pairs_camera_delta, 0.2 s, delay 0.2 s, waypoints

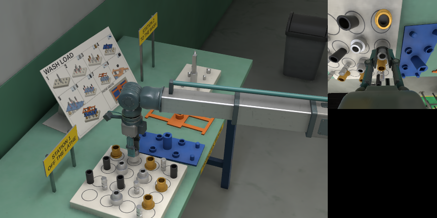R -105 142 1642, 0 81 59, 36 -55 75, 25. Base. Camera 1138, 0 -81 -59

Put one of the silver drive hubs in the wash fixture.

position x=+0 y=-39 z=-29 grip=-25 | base forward=+0 left=-1 turn_left=+0.0
